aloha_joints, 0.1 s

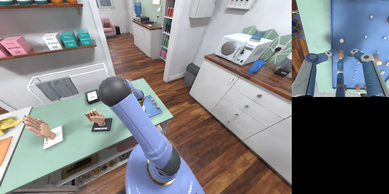R joints -37 36 -48 125 45 38 -17, 430 -27 37, 0 0 -100, 89 -45 0, 31, tips 0 -23 147, 20 11 147, -20 12 147. Torso joints 527. Base. Camera 13 116 732, 62 -30 -72, -43 -90 0
[-0.637, 0.625, -0.843, 2.179, 0.780, 0.669, -0.298, 0.22, 0.000, -0.023, 0.147, 0.020, 0.011, 0.147, -0.020, 0.012, 0.147, 0.527, 0.000, 0.000, 0.000]

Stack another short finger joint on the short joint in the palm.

[-0.617, 0.640, -0.817, 2.180, 0.802, 0.651, -0.315, 0.22, 0.000, -0.024, 0.147, 0.021, 0.011, 0.147, -0.020, 0.012, 0.147, 0.527, 0.000, 0.000, 0.000]
